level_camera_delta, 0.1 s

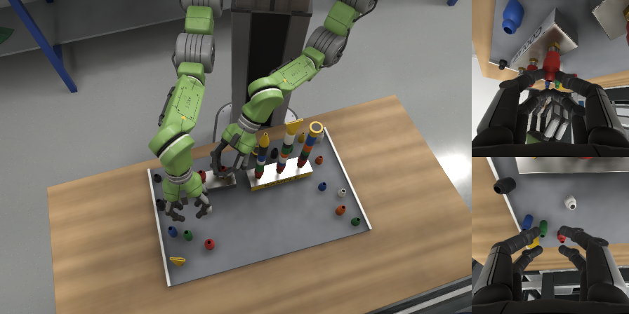R -113 864 275, 5 97 -25, 98 0 21, 29, tips 18 -22 146, 18 22 147, -18 22 146, -18 -22 146. L -32 882 398, -46 73 -51, 79 7 -61, 11, tips 17 13 144, 18 -14 147, -18 -5 146, -18 5 146. Base. Camera 992, 1 89 45, 100 -1 0

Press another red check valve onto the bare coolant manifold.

R500500499500500500499t500500500i500500500m500500501r500500501 L500499500500500499502t500502500i500498500m500499500r500501500 B500500500
